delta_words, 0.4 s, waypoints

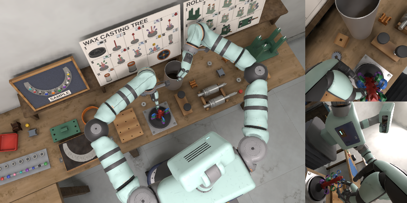R 115 1103 444, -38 87 -32, -18 -41 -89, 18, tips 13 19 104, 13 61 106, 5 37 62. L 19 1202 340, 28 65 -71, 17 -76 -63, 9, tips 12 -24 105, 13 -55 105, 6 -37 59. Base. Camera 1337, 0 96 28, 100 0 0

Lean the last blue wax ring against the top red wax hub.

R open 1t500500500i500500500m500500499 L right 0 open 1t500501500i500499500m500500500 B500500500
